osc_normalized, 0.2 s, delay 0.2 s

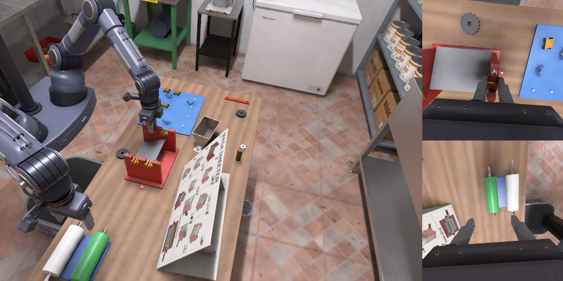R 530 -441 233, 0 0 -100, -100 -3 0, 75. L 523 43 120, 0 0 -100, -5 100 0, 20. Base. Camera 908 -680 933, -13 67 -73, 96 27 8

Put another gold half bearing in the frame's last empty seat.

[0.000, 0.000, 0.000, 0.000, 0.000, 0.000, -0.36, 0.001, 0.000, 0.005, 0.002, 0.004, -0.001, 0.19, 0.000, 0.000, 0.000]
